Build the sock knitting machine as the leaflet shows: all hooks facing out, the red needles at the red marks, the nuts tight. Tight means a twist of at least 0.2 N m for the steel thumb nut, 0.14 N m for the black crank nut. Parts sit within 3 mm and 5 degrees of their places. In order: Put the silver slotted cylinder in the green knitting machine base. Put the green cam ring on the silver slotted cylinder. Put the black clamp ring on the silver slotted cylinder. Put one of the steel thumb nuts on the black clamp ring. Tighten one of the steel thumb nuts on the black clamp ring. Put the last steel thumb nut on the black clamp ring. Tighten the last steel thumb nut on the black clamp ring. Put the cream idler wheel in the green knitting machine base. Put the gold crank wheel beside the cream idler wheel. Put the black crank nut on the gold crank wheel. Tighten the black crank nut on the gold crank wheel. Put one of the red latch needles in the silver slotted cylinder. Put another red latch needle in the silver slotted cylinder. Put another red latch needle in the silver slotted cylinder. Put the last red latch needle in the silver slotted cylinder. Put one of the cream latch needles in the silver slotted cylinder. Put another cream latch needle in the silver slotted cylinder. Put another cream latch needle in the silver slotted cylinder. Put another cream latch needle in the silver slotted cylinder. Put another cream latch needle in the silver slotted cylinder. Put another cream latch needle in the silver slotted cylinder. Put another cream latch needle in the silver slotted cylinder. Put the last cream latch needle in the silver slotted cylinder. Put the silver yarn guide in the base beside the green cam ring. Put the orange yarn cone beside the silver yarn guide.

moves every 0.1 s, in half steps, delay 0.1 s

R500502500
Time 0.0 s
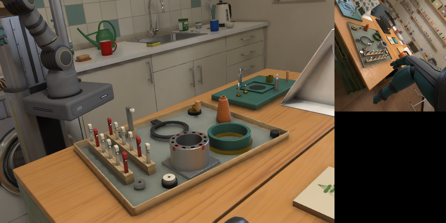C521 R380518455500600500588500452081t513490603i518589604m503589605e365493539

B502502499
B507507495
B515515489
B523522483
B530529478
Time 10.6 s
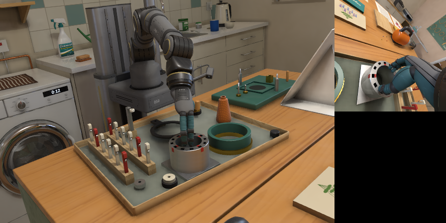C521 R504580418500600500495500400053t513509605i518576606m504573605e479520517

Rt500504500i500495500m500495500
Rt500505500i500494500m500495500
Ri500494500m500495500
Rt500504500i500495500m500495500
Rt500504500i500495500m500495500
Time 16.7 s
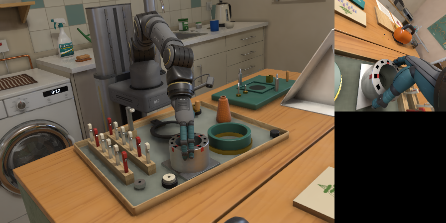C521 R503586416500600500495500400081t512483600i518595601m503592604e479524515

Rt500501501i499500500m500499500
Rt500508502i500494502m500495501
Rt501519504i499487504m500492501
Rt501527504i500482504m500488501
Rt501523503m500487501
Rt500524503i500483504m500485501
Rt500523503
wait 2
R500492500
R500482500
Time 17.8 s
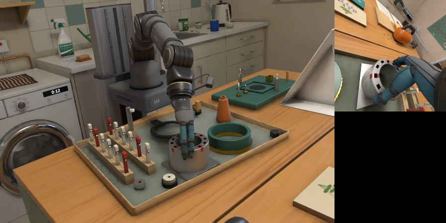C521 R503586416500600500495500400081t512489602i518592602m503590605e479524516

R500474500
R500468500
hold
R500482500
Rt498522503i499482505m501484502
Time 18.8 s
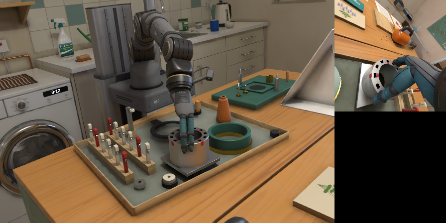C521 R504581416500600500495500400081t513488603i518593602m503591605e479523516

R524402543t498522503
R536394566500498500500
R549402589
R558414607500498500500
R567430620500498500500
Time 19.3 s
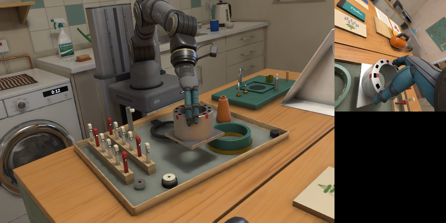C521 R508566424500600500496500400081t513488603i518593602m503591605e480511524

R571442626
R575456630502496500500
R578468632
R580480636502496500500
R578488640
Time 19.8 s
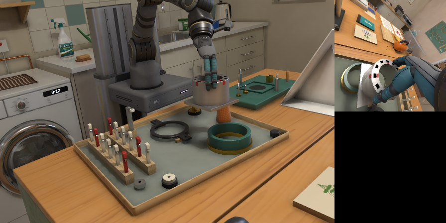C521 R523555447501600500497500400081t512488603i518593602m503591605e482497541

R576494640500496500500
R574498638t498521502i499481504m501483501
R572500638502496500500
R574500636502496500500
R574498636
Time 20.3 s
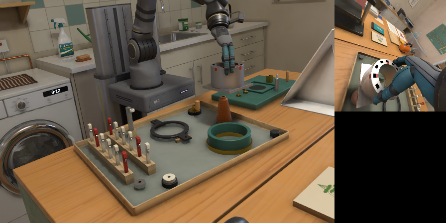C521 R538553474501600499500499400081t512489603i519593602m503591605e482491555

R574498636500496500500
R576498636500496500500
R576500638
R576504638502496500500
R576512636t498519502i498480505m501482501
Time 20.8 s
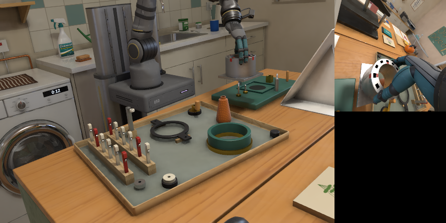C521 R553553500501600500502500400081t512489603i519593602m503592605e482489562

R574520634e536510502
R576530632500496500500
R575540628
R573552620
R564570607
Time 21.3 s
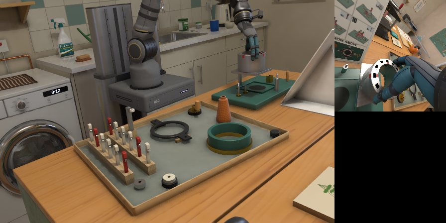C521 R568558526501600500504500400081t512489603i518593602m503592605e489491563

R549582587502498500500
R531582560
R516570535
R505546516
hold
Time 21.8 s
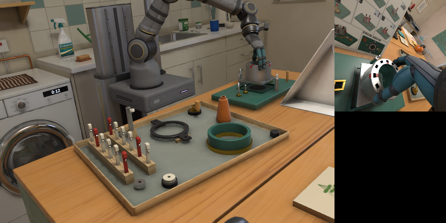C521 R578572542500600500505500400081t512489603i518593602m503592605e501497564

hold
hold
Rt498518502i498479505m502481501
hold
hold
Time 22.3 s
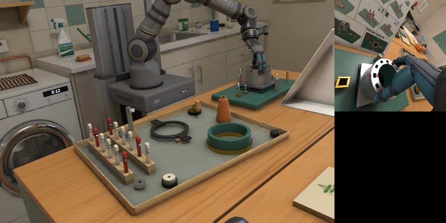C521 R578576543501600501505501400081t512489603i518593602m503592605e502498564

hold
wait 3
R498500496
R496502494502500502500
hold
Rt498517502m501481501
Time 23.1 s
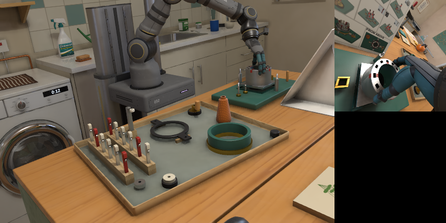C521 R578576542500600501505501400081t513489603i518593602m504592605e502498563

R496504498
R496510500
R496516498
R498516498
R498512498
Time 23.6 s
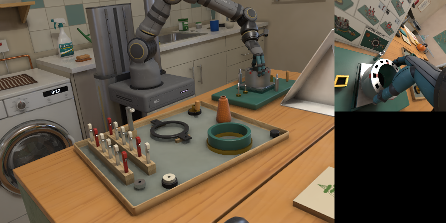C521 R578578542500600502505502400081t512489603i518593602m504591605e502498563

hold
hold
R498506498502502500500
hold
hold
hold
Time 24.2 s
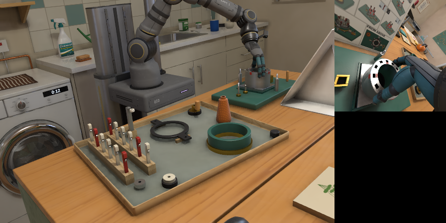C521 R578578542500600500505500400081t513488603i518593602m504591605e503498563

R498498498
R498492498
R496484498
R496482498
R498482500
hold
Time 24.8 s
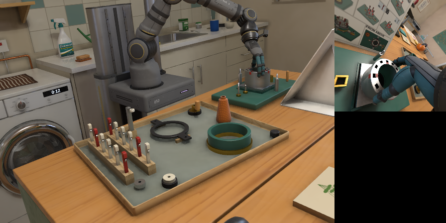C521 R577577542500600501505501400081t513488603i518593602m504591605e502498563

hold
hold
hold
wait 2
R500500500
R502504500500500498500
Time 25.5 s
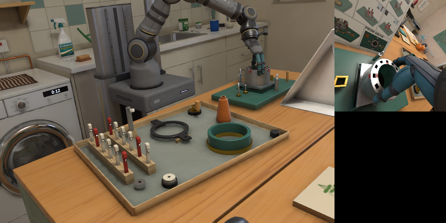C521 R577576542500600502505502400081t513488603i518593602m504591605e502497563

hold
hold
R500504500
R500508500i499479504m501480501
R498512500
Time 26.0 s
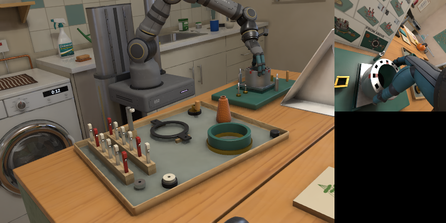C521 R578577542501600502505502400081t513488603i518593602m504591605e502498563

R498512500
hold
hold
R500500498
hold
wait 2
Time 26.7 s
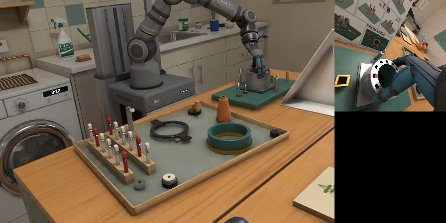C521 R578579542501600502505502400081t513488603i518592602m504591605e503498563

R500502500t499509502i499490503m501490501
Rt501500500i500500501m500500501
Rt500499500i500501500m500501500
Rt500499500i500501499m500501499
Rt500499500i500500499m500502498
Rt500499500i500502498m500502498
Rt500493496i500509493m500508494
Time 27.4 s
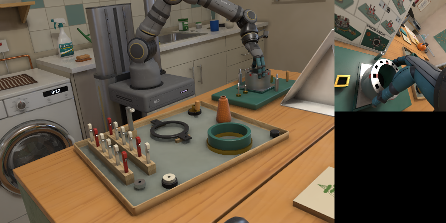C521 R578579542501600502505502400081t513485602i519595601m504593604e503498563

Rt503489492i499514489m500510492
Rt502491494i499510493m500507495
Rt499497497i499504498
Rt498501500i500498502
Ri500496503
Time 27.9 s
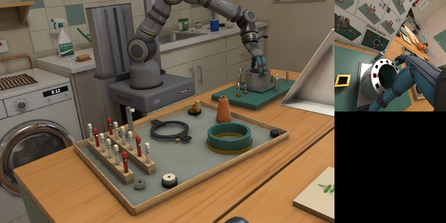C521 R578579542501600502505502400081t514475595i518608592m503603597e503498563

Ri500496503
Ri500497503
hold
hold
hold
